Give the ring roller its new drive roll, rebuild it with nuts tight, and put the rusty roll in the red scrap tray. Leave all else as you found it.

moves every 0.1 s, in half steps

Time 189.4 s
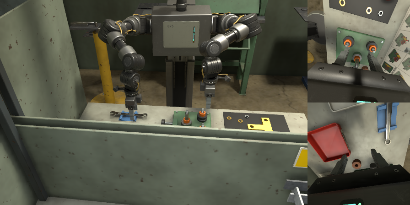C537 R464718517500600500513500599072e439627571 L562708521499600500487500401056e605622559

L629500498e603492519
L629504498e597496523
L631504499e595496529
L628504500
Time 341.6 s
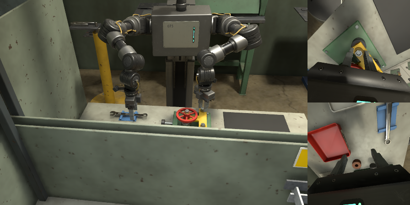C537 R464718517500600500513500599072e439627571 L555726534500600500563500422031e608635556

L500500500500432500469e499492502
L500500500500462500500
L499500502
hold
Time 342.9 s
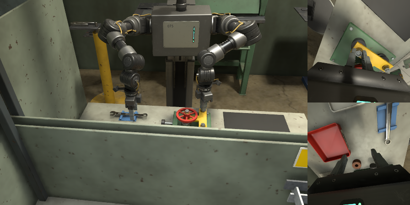C537 R464718517500600500513500599072e439627571 L556726534500600500513500401018e606629557

L499498502500624500500
L499498502500622500500e486474507
L499498502500624500500
L498498504500624500500e491484505
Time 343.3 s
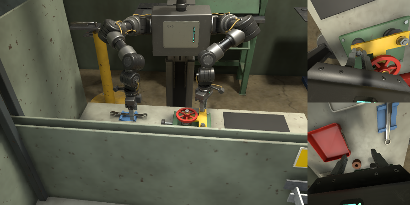C537 R464718517500600500513500599072e439627571 L556726534500600500433500426018e603624558

L498498504500622500500
L498498504500622500500e500500500
L500498504500624500500
L500498504500624500500e503504499
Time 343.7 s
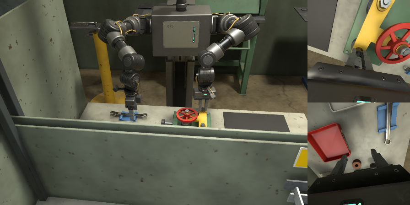C537 R464718517500600500513500599072e439627571 L555726534500600500400500505018e603623558

L501498503500622500500
L501500503500622500500e503504499
L501500503500624500500
L501500503500624500500e503504499
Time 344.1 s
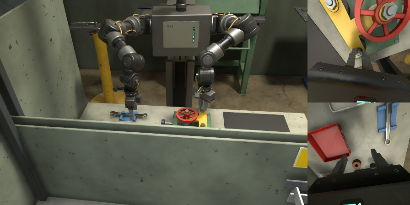C537 R464718517500600500513500599072e439627571 L555726534500600500439500580018e602623558

L501500503500622500500e503502499
L501500503500622500500e503508497
L502500501500622500500
L502498501500622500500e503504499
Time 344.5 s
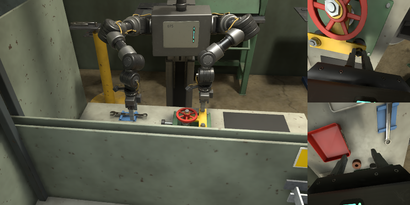C537 R464718517500600500513500599072e439627571 L555726534499600500521500598018e602623558

L502498501500624500500
L502498501500624500500
L502498501498616499515
L500498500498574499513
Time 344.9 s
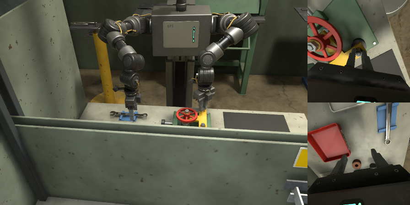C537 R464718517500600500513500599072e439627571 L555727534500600500586500551018e601621559

L500498500500530500500
hold
hold
hold
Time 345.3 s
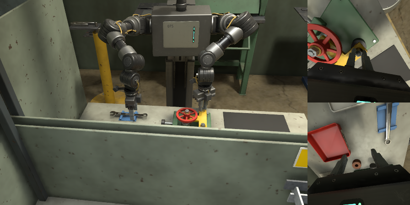C537 R464718517500600500513500599072e439627571 L555726534500600500589500546023e600621559

hold
hold
L500500500500498500500
L500500500500482500500
L500500500500460500500
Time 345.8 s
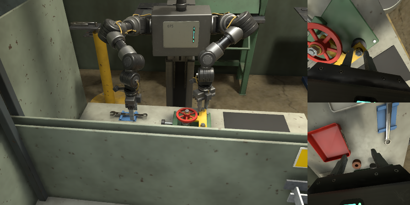C537 R464718517500600500513500599072e439627571 L555726534500600500587500550031e601621559

L502500501500426500500
L502500501500394500500
L502500501500378500500
L502500501500376500500
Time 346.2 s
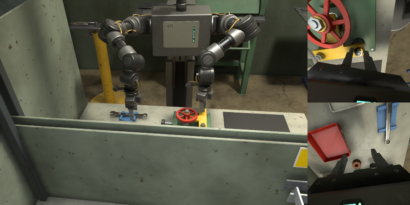C537 R464718517500600500513500599072e439627571 L555726534500600500538500592031e604625558

L502500501500372500500
L501500503500372500500e511522494
L500500500500374500500
L498500499500376500500
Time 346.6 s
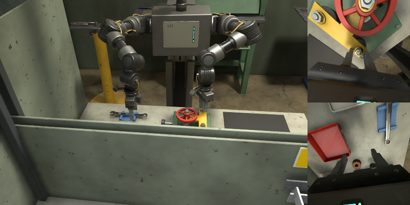C537 R464718517500600500513500599072e439627571 L556726534500600500451500587031e607630557

L500500500500374500500
L499500502500374500500
L499500502500376500500e501510498
L500500500500374500500e497496501
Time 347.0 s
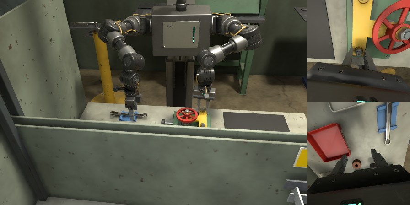C537 R464718517500600500513500599072e439627571 L555726534500600500401500517031e608635556

L498498499500374500500
L498498499500374500500e500500500
L500500500502374501500e500500500
L502500501502374501500e497494501
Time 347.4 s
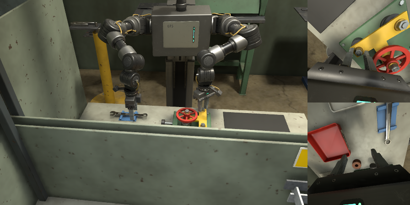C537 R464718517500600500513500599072e439627571 L555726534500600500425500434031e608634556

L500500500500372500500e500500500
L500500500500374500500e500500500
L499500502500374500500e500500500
L500500500500376500500e500500500
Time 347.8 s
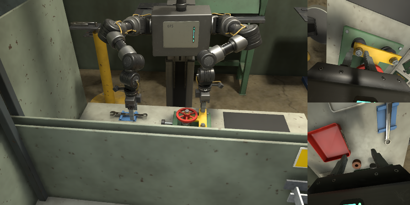C537 R464718517500600500513500599072e439627571 L555726534500600500505500400031e608634556

L500500500500380500500e500500500
L500500500500386500500
L500500500500406500500e500500500
L500500500502430501469e495488502
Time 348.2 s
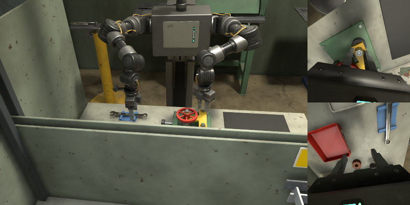C537 R464718517500600500513500599072e439627571 L555726534500600500574500433031e608635556

L502500501500462500500
L500498500500486500500
hold
hold
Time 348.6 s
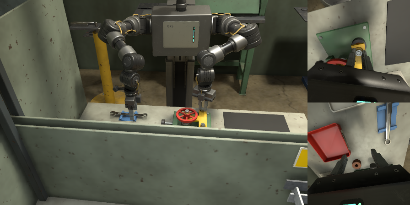C537 R464718517500600500513500599072e439627571 L555726534500600500584500446018e607633556

hold
L501500503500550500500
L502500501500598500500
L502500501500622500500e489474506
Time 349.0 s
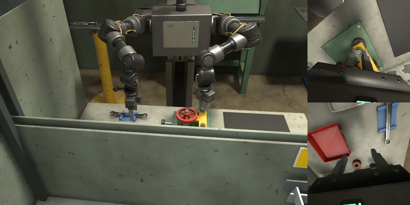C537 R464718517500600500513500599072e439627571 L555726534500600500554500416018e607632556

L502500501500622500500
L502500501500622500500
L502500501500624500500e486472507
L502500501500624500500
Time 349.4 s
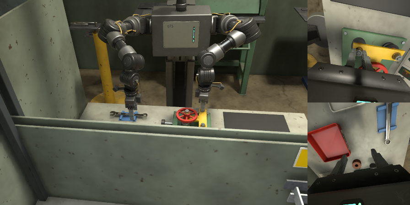C537 R464718517500600500513500599072e439627571 L555726534499600500469500405018e605627557

L502500501498622499500
L502500501498622499500e497490503
L500500500498624499500
L500500500500622500500e498500499
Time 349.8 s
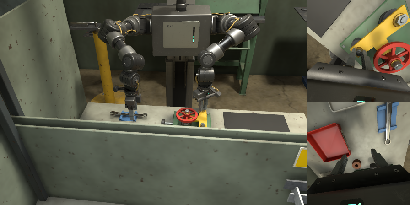C537 R464718517500600500513500599072e439627571 L555726534500600500408500462018e603624558

L500500500500624500500
L500500500500624500500e503504499
L500500500500624500500
L500500500500622500500e503504499
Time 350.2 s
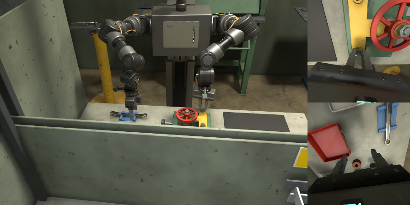C537 R464718517500600500513500599072e439627571 L555727534500600500411500546018e602624558

L500500500500624500500
L500500500500624500500e503504499
L500500500500624500500
L500500500500622500500e503504499
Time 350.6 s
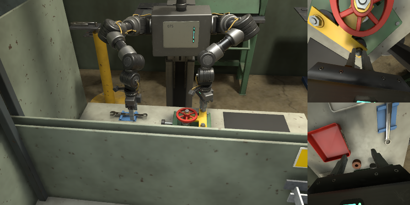C537 R464718517500600500513500599072e439627571 L555727534500600500479500598018e602624558

L498498499500624500500
L498498499500622500500e503502499
L498500499500624500500
L498500499500624500500e507504499
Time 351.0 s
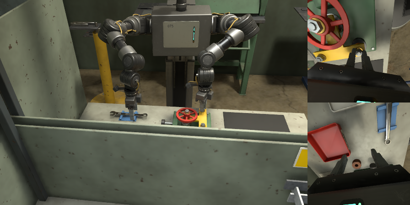C537 R464718517500600500513500599072e439627571 L555727534500600500561500579018e602623558

L500500500500616500514
L500500500500574500513
L500500500500530500500
hold
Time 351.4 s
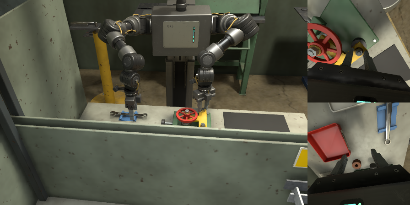C537 R464718517500600500513500599072e439627571 L555727534500600500589500545031e602623558

L500500500500498500500
L500500500500482500500
L499500502500460500500
L501500503500424500500
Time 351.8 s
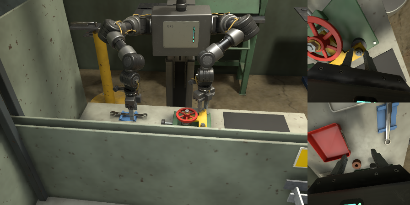C537 R464718517500600500513500599072e439627571 L555727534500600500579500561031e602624558

L502500501500394500500
L503500499500378500500
L502500501500374500500
L502500501500374500500
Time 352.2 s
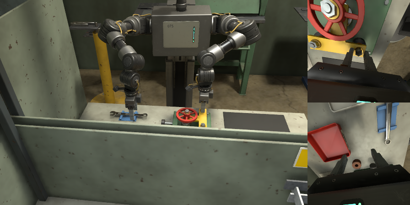C537 R464718517500600500513500599072e439627571 L556727534500600500506500600031e605629557

L502500501500374500500e511520496
L500500500500374500500
L500498500500374500500
L499498502500374500500e511520496
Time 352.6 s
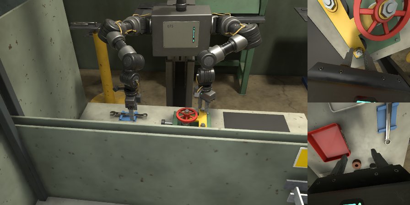C537 R464718517500600500513500599072e439627571 L556726534500600500425500567031e608634556

L501498503500374500500e504502500
L499500502500374500500
L499500502500374500500e497496501
L499500502500374500500
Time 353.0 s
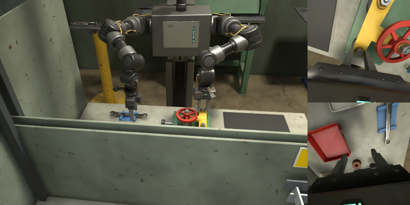C537 R464718517500600500513500599072e439627571 L556726534500600500401500484031e608635556

L500500500500374500500e496496500
L500502500500374500500e496496500
L498500499500374500500
L498498499500372500500e500500500
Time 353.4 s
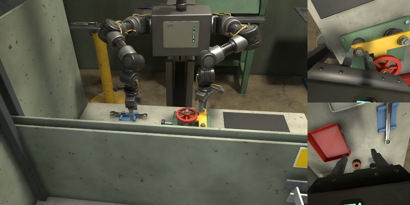C537 R464718517500600500513500599072e439627571 L555727534500600500451499413031e608635556

L500500500500374500500
L500500500500376500500e497494501
L500500500502374501500
L500498500502380501500e497494501
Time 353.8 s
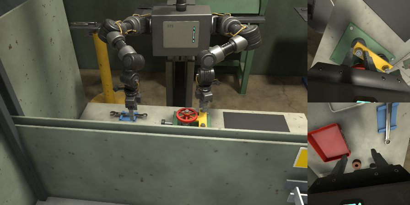C537 R464718517500600500513500599072e439627571 L555726534500600500537500407031e608635556

L500500500500388500500e497496501
L501500498500408500500
L500500500500432500469
L500500500500462500500
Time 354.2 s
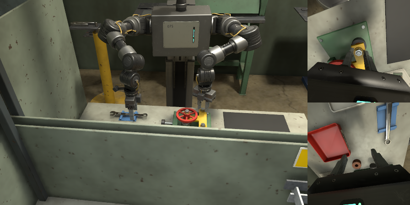C537 R464718517500600500513500599072e439627571 L555727534500600500582500443031e608636556

L502500501500486500500
hold
L500498500500500500500
hold
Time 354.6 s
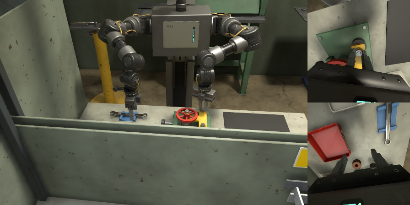C537 R464718517500600500513500599072e439627571 L555727534500600500584500446018e608636555

hold
hold
hold
L500498500500548500500e495484502
L500500500500596500500
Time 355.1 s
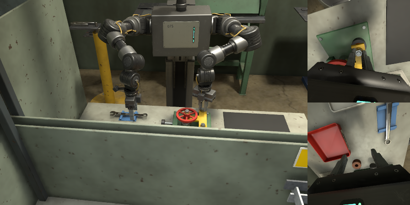C537 R464718517500600500513500599072e439627571 L555727534500600500577500437018e608635556

L500500500500620500500
L499500502500620500500e493474506
L501500503500622500500
L501498503500624500500
